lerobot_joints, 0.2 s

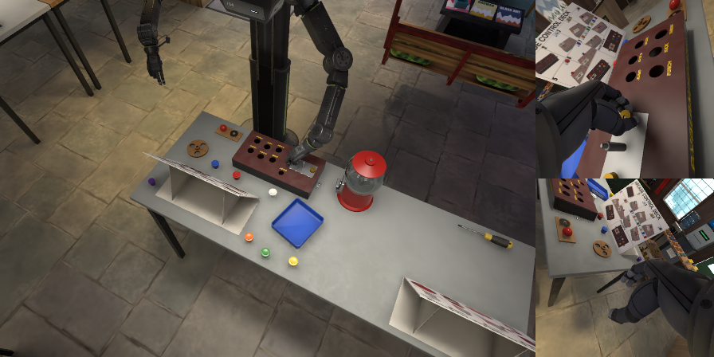R joints -12 63 -12 115 66 -45 -18, 396 -299 1013, 0 0 -100, 76 65 0, 50, tips 13 8 104, 20 71 106, 5 71 105, -8 34 56, -18 33 50. L joints 13 51 -32 58 106 -46 -84, 436 416 874, 0 -1 -100, -67 74 -1, 12, tips 20 -28 103, 20 -51 104, 5 -55 105, -8 -34 48, -18 -34 44. Torso joints 940. Base. Camera 1252 720 2090, -47 -25 -84, -48 88 0
{"right_j1.pos": -12.4, "right_j2.pos": 63.2, "right_j3.pos": -11.7, "right_j4.pos": 115.0, "right_j5.pos": 65.9, "right_j6.pos": -44.7, "right_j7.pos": -17.6, "right_grip.pos": 62, "right_thumb_x.pos": 12.6, "right_thumb_y.pos": 8.3, "right_thumb_z.pos": 104.1, "right_index_x.pos": 19.9, "right_index_y.pos": 70.5, "right_index_z.pos": 105.6, "right_middle_x.pos": 5.2, "right_middle_y.pos": 70.5, "right_middle_z.pos": 105.1, "right_ring_x.pos": -8.0, "right_ring_y.pos": 34.0, "right_ring_z.pos": 55.6, "right_little_x.pos": -18.0, "right_little_y.pos": 32.9, "right_little_z.pos": 50.0, "left_j1.pos": 13.1, "left_j2.pos": 51.0, "left_j3.pos": -32.1, "left_j4.pos": 58.4, "left_j5.pos": 106.0, "left_j6.pos": -46.4, "left_j7.pos": -83.6, "left_grip.pos": 15, "left_thumb_x.pos": 20.3, "left_thumb_y.pos": -27.8, "left_thumb_z.pos": 103.5, "left_index_x.pos": 19.8, "left_index_y.pos": -50.6, "left_index_z.pos": 104.3, "left_middle_x.pos": 5.4, "left_middle_y.pos": -54.8, "left_middle_z.pos": 105.2, "left_ring_x.pos": -8.0, "left_ring_y.pos": -33.9, "left_ring_z.pos": 48.4, "left_little_x.pos": -17.9, "left_little_y.pos": -33.5, "left_little_z.pos": 43.7, "t1.pos": 940.4, "forward.pos": 0.0, "left.pos": 0.0, "turn_left.pos": 0.0}

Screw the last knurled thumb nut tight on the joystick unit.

{"right_j1.pos": -12.3, "right_j2.pos": 63.2, "right_j3.pos": -11.8, "right_j4.pos": 115.1, "right_j5.pos": 65.8, "right_j6.pos": -44.8, "right_j7.pos": -17.5, "right_grip.pos": 62, "right_thumb_x.pos": 12.6, "right_thumb_y.pos": 7.4, "right_thumb_z.pos": 104.9, "right_index_x.pos": 19.8, "right_index_y.pos": 70.7, "right_index_z.pos": 105.6, "right_middle_x.pos": 5.2, "right_middle_y.pos": 70.3, "right_middle_z.pos": 104.9, "right_ring_x.pos": -8.0, "right_ring_y.pos": 34.0, "right_ring_z.pos": 55.7, "right_little_x.pos": -17.8, "right_little_y.pos": 32.9, "right_little_z.pos": 50.1, "left_j1.pos": 12.1, "left_j2.pos": 51.5, "left_j3.pos": -31.2, "left_j4.pos": 59.6, "left_j5.pos": 106.1, "left_j6.pos": -44.7, "left_j7.pos": -82.1, "left_grip.pos": 18, "left_thumb_x.pos": 19.3, "left_thumb_y.pos": -25.8, "left_thumb_z.pos": 103.5, "left_index_x.pos": 19.8, "left_index_y.pos": -51.6, "left_index_z.pos": 104.2, "left_middle_x.pos": 5.4, "left_middle_y.pos": -55.8, "left_middle_z.pos": 105.2, "left_ring_x.pos": -8.0, "left_ring_y.pos": -33.4, "left_ring_z.pos": 49.7, "left_little_x.pos": -17.8, "left_little_y.pos": -33.1, "left_little_z.pos": 45.0, "t1.pos": 940.4, "forward.pos": 0.0, "left.pos": 0.1, "turn_left.pos": 0.0}
